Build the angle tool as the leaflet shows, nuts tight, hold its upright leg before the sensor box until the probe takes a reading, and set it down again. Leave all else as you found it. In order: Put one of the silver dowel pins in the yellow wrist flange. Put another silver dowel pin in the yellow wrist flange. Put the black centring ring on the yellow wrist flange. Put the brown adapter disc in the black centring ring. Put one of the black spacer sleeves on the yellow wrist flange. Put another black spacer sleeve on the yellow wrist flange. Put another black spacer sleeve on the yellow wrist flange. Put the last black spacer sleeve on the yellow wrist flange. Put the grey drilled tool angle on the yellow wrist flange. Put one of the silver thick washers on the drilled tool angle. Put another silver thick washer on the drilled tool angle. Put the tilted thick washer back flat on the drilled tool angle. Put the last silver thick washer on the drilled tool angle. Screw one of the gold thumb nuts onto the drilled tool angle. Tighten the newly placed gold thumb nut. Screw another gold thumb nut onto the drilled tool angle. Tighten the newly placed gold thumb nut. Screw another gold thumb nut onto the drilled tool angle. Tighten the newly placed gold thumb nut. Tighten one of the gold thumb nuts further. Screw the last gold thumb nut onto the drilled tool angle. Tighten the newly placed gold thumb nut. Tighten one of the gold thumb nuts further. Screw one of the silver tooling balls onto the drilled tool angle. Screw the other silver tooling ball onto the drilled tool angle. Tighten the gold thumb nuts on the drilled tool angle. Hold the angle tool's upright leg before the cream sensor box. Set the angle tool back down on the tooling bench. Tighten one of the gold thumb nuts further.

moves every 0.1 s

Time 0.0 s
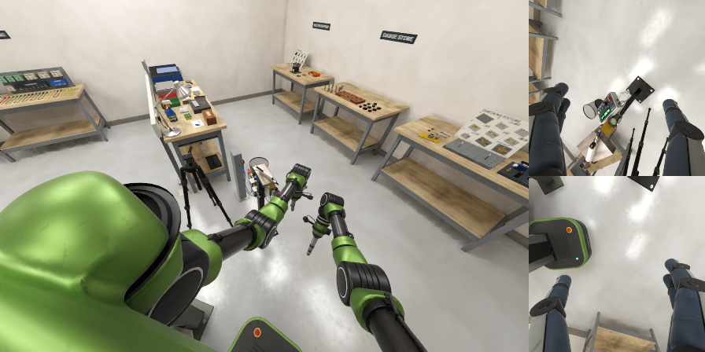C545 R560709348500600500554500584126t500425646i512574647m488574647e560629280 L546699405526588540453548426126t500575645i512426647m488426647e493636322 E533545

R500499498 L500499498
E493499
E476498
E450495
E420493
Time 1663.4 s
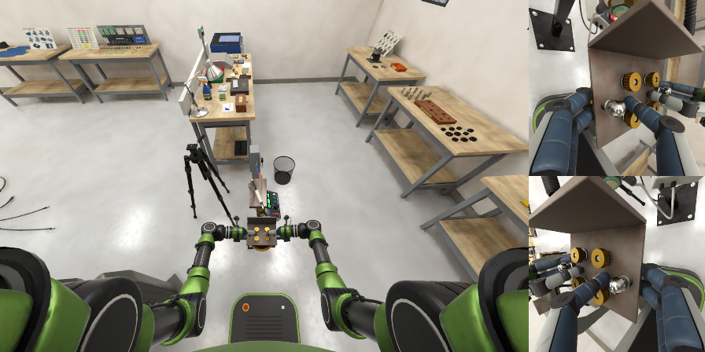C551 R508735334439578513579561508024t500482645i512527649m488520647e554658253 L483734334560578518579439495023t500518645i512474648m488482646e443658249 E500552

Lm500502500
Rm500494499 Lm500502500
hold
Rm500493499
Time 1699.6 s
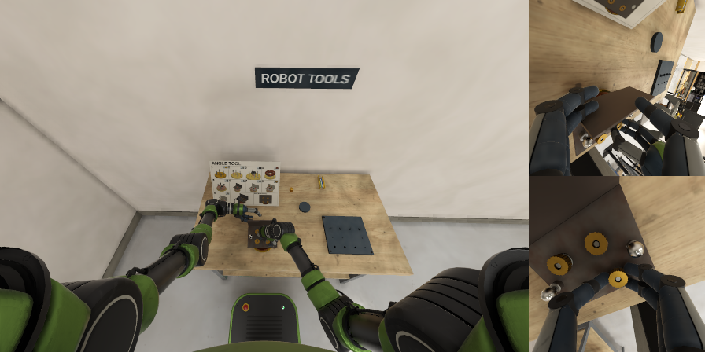C551 R502739328500600500593500463018t500482645i512518646m488517646e553659246 L485728358571571501571429502050t500534645i512467647m488467647e440646290 E500552

Rt500507498i500496499m500496499
Rt500519492i500487495m500488495
Rt500528485i500479490m500480490
Rt500525487
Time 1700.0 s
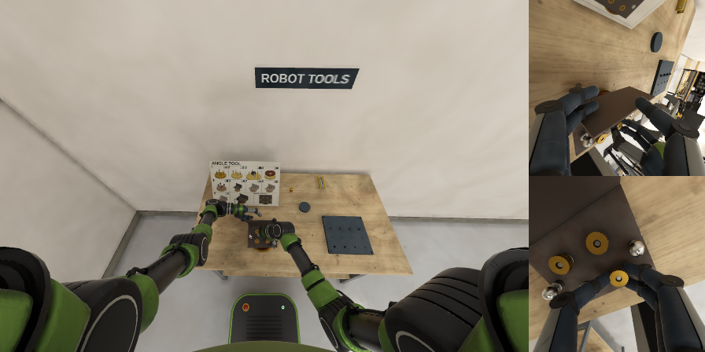C551 R502739328500600500593500463016t500484644i512518646m488516646e553659246 L485728358571571501571429502050t500534645i512467647m488467647e439646290 E500552

Rt500525487i500477490m500479490
Rt500521489i500481492m500483493
Rt500518491
Rt500513495
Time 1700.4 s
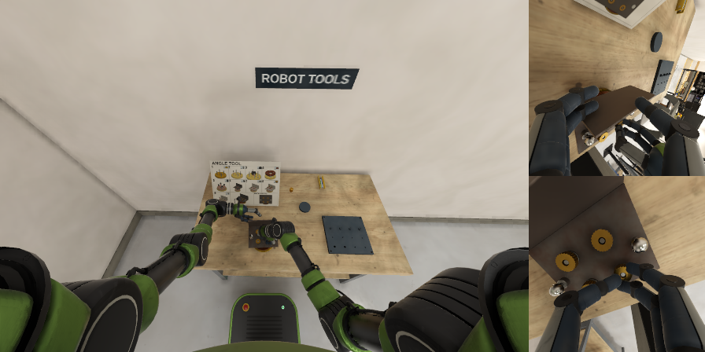C551 R502738328499600501593501463000t500497636i512520647m488505642e554659246 L485728358571571501571429502050t500534645i512467647m488467647e440646290 E500552

Rt500507499i500474489m500494498
Rt500503501
Rt500501503i500481492m500501502
Rt500498504i500484494
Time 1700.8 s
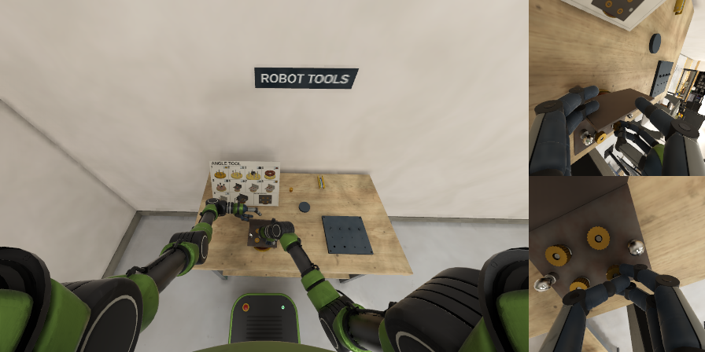C551 R503739327502600500594498466000t500508633i512511644m488495637e553659246 L485728359571571502571429500050t500534645i512467647m488468647e439645291 E500552

R499502502t500494506i500488496m500505504
Rt500490507i500492498m500508506
Rt500488507i500495499m500509505
Rt500486508i500497500m500510505
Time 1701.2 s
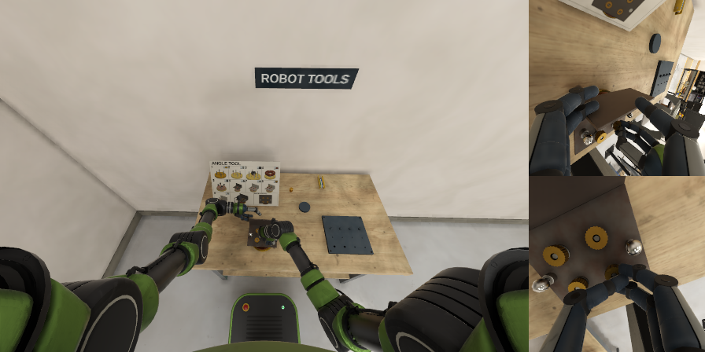C551 R503738327504600499594496466000t500506636i512510645m488499641e553659246 L485728359570571502571430500050t500534645i512467647m488467647e439645292 E500552

Rt500485508i500498500m500510505
Rm500506503
Rt500489506i500491498
Rt500493504i500492498
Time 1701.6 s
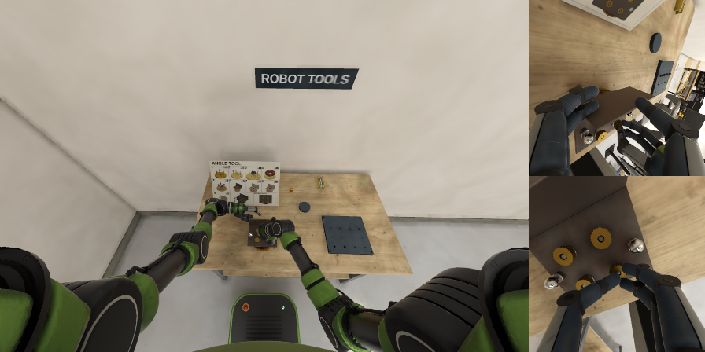C551 R502736329500600500593500464001t500495641i512515647m488511646e553659247 L485728359570571502571430500050t500534645i512467647m488467647e439645292 E500552

Rt500500502i500491498m500495499
Rt500503501i500490497
Rt500506499i500491498m500495499
Ri500490498m500495499
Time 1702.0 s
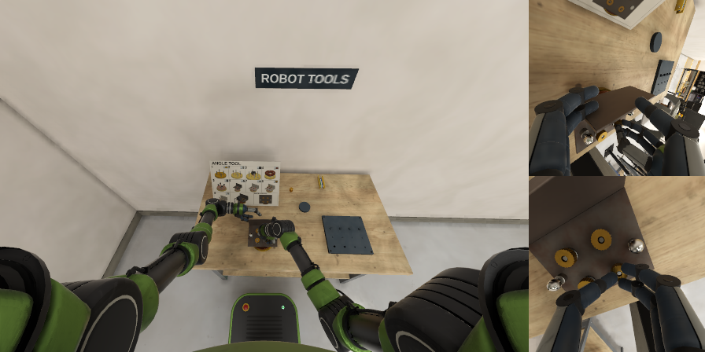C551 R502736329500600501593500464002t500492643i512514646m488508645e553659246 L485728359570571501571430501050t500534645i512467647m488467647e439645292 E500552

Rm500496498
Rt500503499i500492498m500498499
Rt500501500i500494499m500500499
Rt500500501i500495499m500502501
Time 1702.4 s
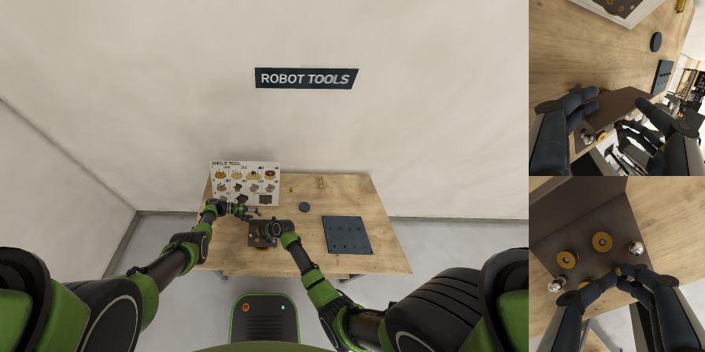C551 R502736329501600501593500464000t500492643i512512646m488505643e553659246 L485728359570571501571430501050t500534645i512467647m488467647e439645291 E500552

Rm500504503
Rt500500501i500499500
Rt500499501
Rt500497501i500501500m500504504
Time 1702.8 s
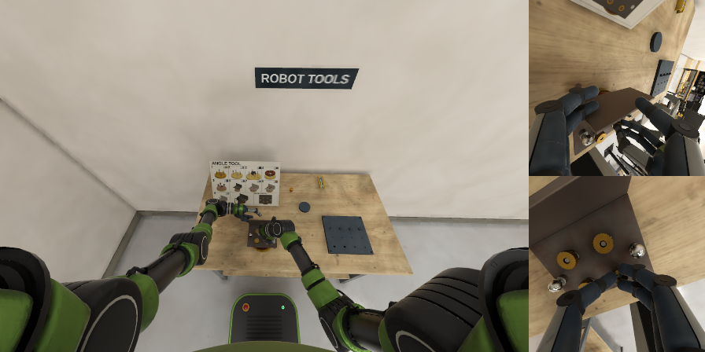C551 R502736329500600501593501464000t500491644i512510646m488507643e553659246 L485728358571571501571429501050t500534645i512467647m488467647e439646291 E500552

Rt500497501
hold
Rt500501500i500499500m500502503
Rt500503499i500498499m500501502
Rt500506498i500495499m500499502
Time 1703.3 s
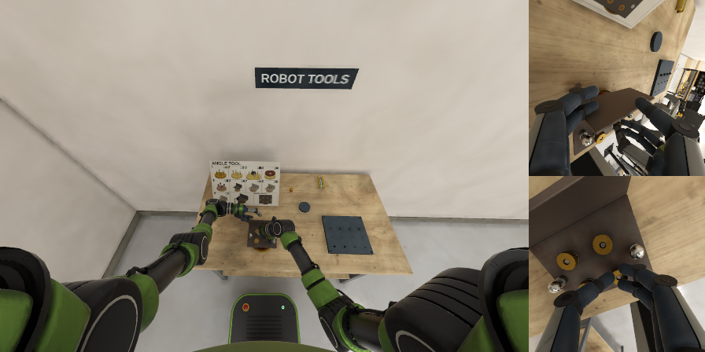C551 R502736329499600500593501463003t500489644i512511646m488507643e553659246 L485728358570571501571430501050t500534645i512467647m488467647e439646291 E500552

Rt500507498i500494498m500498502
Rt500509497i500493497m500496501
Rt500507498i500496498m500498501
R502510496t500503499i500500499m500501502
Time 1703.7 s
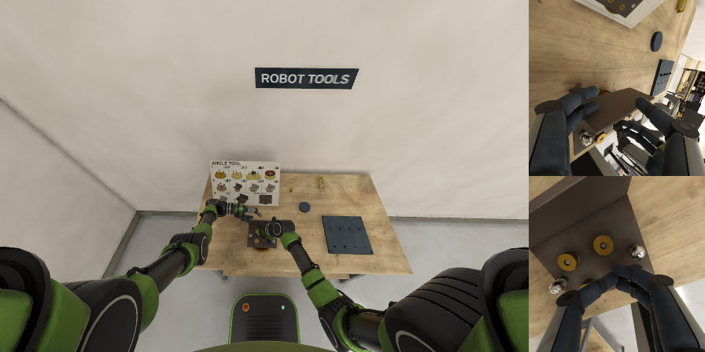C551 R502736329499600501593501463000t500494642i512505644m488505642e553659246 L485728358570571501571429501050t500534645i512467647m488467647e440646291 E500552

R503508495t500495501i500507501m500507503
R503506495t500486503i500515503m500514504
R503504496t500483503i500517503m500517505
R502502497t500485503i500514502m500518506
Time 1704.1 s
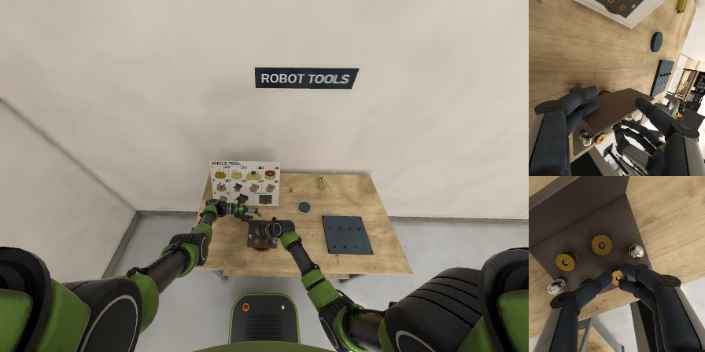C551 R502736328500600500593500463013t500482644i512516646m488509642e553659246 L485728358571571501571429502050t500534645i512467647m488467647e439646290 E500552

Rt500493501i500507501m500518506
Rm500521506
Rm500523506
Rm500524507
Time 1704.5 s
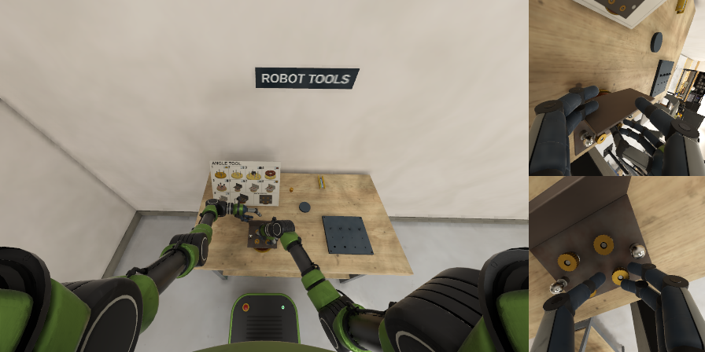C551 R502736328500600500593500463025t500475645i512523647m488512642e554659245 L485728358571571501571429502050t500534645i512467647m488467647e440646290 E500552

Rm500526507
Rm500527507
Rm500529507
Rm500531506
R504505496m500533506
Rm500535506
Rm500536506
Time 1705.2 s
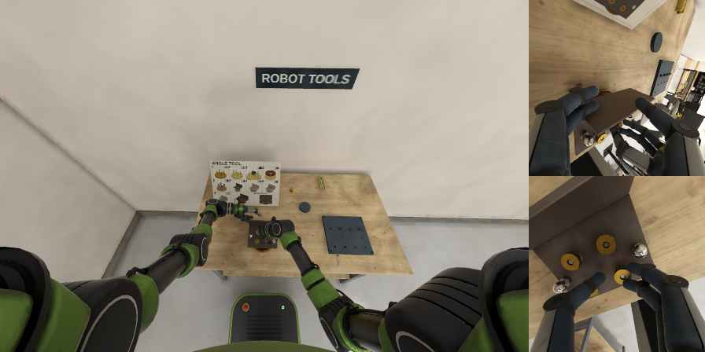C551 R502736329500600500593500462026t500475645i512523647m488515644e554659246 L485728358571571501571429502050t500534645i512467647m488467647e440646290 E500552

Rm500538505
R506505495m500539505
R507504494m500540505
R507504493m500537504
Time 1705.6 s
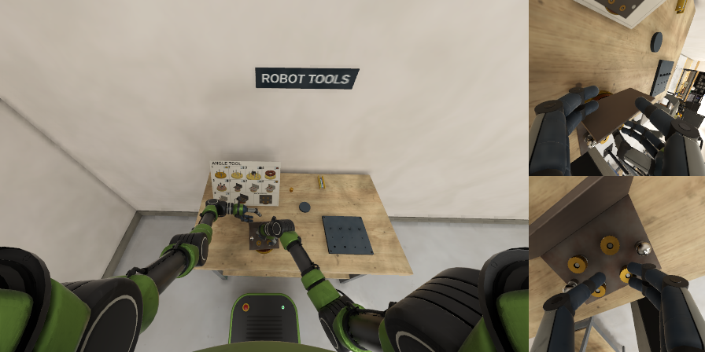C551 R502735329500600500593500462031t500475645i512523647m488524647e554659246 L485728358571571501571429502050t500534645i512467647m488467647e440646290 E500552

R506505492
R506506492
R506507492m500532502
Rm500530502
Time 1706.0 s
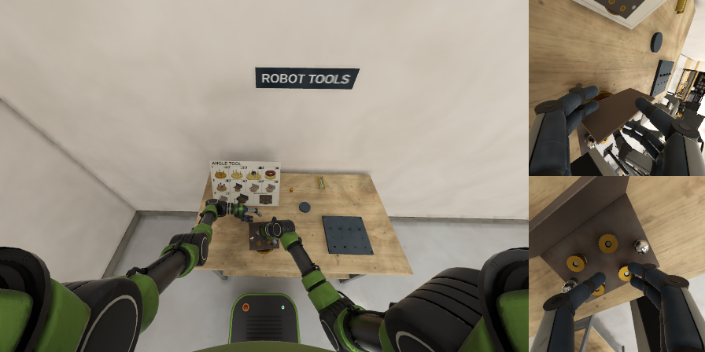C551 R503735328500600500593500462033t500475645i512523647m488528648e554659244 L485728358571571501571429502050t500534645i512467647m488467647e440646290 E500552

R506507493
Rm500500499
Ri500504502m500477498
Ri500506503m500474497
